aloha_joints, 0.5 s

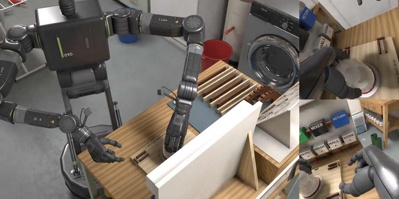R joints 77 27 -93 93 32 -29 119, 556 77 1008, 4 82 -57, 100 -5 0, 30, tips 15 16 124, 15 78 126, 7 44 74, -10 40 66, -21 39 60. L joints 99 60 -112 90 104 -39 -16, 532 299 971, 0 0 -100, -78 62 0, 78, tips 16 -3 125, 21 -96 125, 4 -97 125, -12 -92 121, -27 -90 109. Torso joints 344. Base. Camera 1331 5 2107, -67 17 -72, 27 96 -2
[1.729, 1.043, -1.962, 1.564, 1.823, -0.681, -0.278, 0.82, 0.016, -0.003, 0.125, 0.021, -0.096, 0.125, 0.004, -0.097, 0.125, -0.012, -0.092, 0.121, -0.027, -0.090, 0.109, 1.349, 0.470, -1.617, 1.617, 0.566, -0.501, 2.085, 0.32, 0.015, 0.016, 0.124, 0.015, 0.078, 0.126, 0.007, 0.044, 0.074, -0.010, 0.040, 0.066, -0.021, 0.039, 0.060, 0.344, 0.000, 0.000, 0.000]

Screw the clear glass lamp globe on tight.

[1.469, 0.822, -1.570, 1.021, 2.193, -1.366, -1.477, 0.66, 0.014, -0.019, 0.125, 0.020, -0.088, 0.126, 0.004, -0.092, 0.125, -0.012, -0.089, 0.121, -0.028, -0.093, 0.107, 1.353, 0.469, -1.622, 1.614, 0.565, -0.497, 2.089, 0.32, 0.015, 0.016, 0.124, 0.015, 0.079, 0.126, 0.007, 0.044, 0.074, -0.010, 0.040, 0.066, -0.021, 0.039, 0.060, 0.345, 0.000, 0.000, 0.000]
